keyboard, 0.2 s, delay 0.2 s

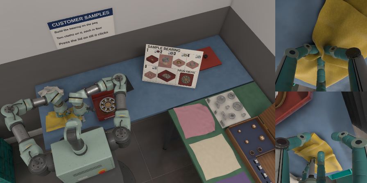R -361 1459 730, 0 100 -1, -64 -1 -77, 51, tips 0 -33 146, 29 17 147, -29 17 146. L -523 1548 791, 0 100 0, 99 0 -16, 12, tips 0 14 142, 12 -7 144, -12 -7 143. Base. Camera 1560, 0 84 54, 100 -1 0

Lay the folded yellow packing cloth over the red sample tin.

L> d1 r1 z19 thumb 0 6 1 index 5 -3 0 middle -4 -3 0
